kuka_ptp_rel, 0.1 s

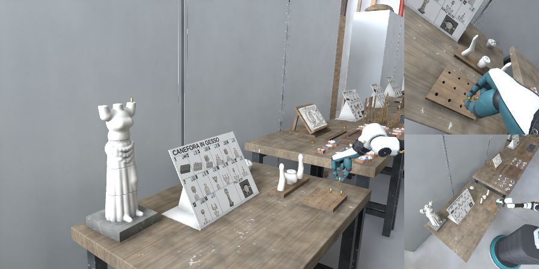R joints -15 48 114 19 -64 49, 398 -443 121, 0 0 -100, 91 -42 0, 0, tips 15 36 124, 17 54 125, 7 44 63, -10 41 57, -21 41 52. Torso joints 358. Base. Camera 525 933 585, 31 -92 -22, -95 -32 1

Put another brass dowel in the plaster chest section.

PTP_REL {A1 -0.14, A2 0.43, A3 0.68, A4 0.06, A5 -0.45, A6 0.73}
